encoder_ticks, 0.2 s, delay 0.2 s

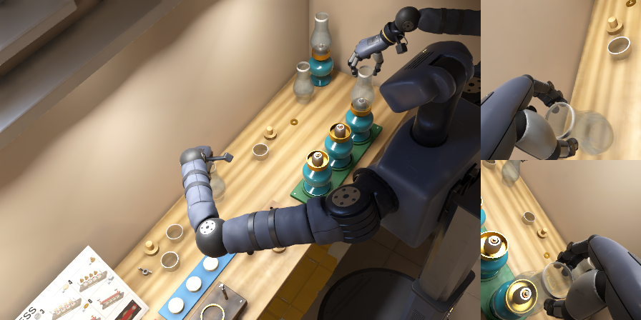R joints 82 87 -82 122 94 -53 -5, 443 -311 325, -1 3 -100, 78 62 1, 41, tips 15 16 124, 24 74 125, 6 71 125, -10 43 56, -22 42 51. L joints 67 47 -82 77 87 -42 -16, 632 239 165, 0 0 -100, -75 66 0, 47, tips 15 -16 125, 23 -79 126, 6 -77 126, -10 -40 65, -21 -39 60. Torso joints 857. Base. Camera -246 708 1479, 50 -34 -79, -68 -73 -11
2984,3039,1118,3435,3122,1442,1992,41,15,16,124,24,74,125,6,71,125,-10,43,56,-22,42,51,2813,2586,1118,2925,3037,1568,1860,47,15,-16,125,23,-79,126,6,-77,126,-10,-40,65,-21,-39,60,857,0,0,2048

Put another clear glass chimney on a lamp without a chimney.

2999,3038,1137,3434,3137,1413,1996,56,15,8,124,24,83,125,6,83,125,-10,42,58,-21,41,51,2813,2586,1119,2926,3037,1568,1860,29,16,-27,123,24,-72,125,6,-70,124,-10,-41,63,-21,-39,58,857,0,0,2048
